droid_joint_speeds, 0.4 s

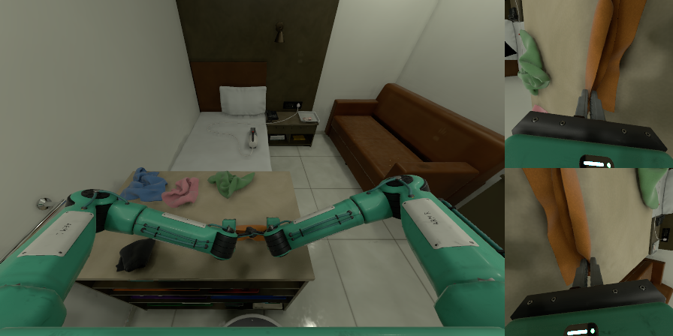R joints 72 26 -120 115 18 -77 24, 506 -79 832, 62 0 -78, 78 0 62, 6. L joints 66 30 -113 117 15 -80 18, 495 87 838, 62 0 -78, -78 0 -62, 6. Torso joints 723. Base. Head 0 42. Camera 139 0 1521, 74 0 -67, 0 -100 0

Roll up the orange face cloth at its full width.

[-0.16, -0.06, -0.12, 0.01, -0.56, -0.29, 0.22, 0.95, -0.17, -0.05, -0.14, -0.04, -0.61, -0.19, 0.21, 0.94, 0.000, 0.000, 0.000, 0.000, 0.00, 0.00]
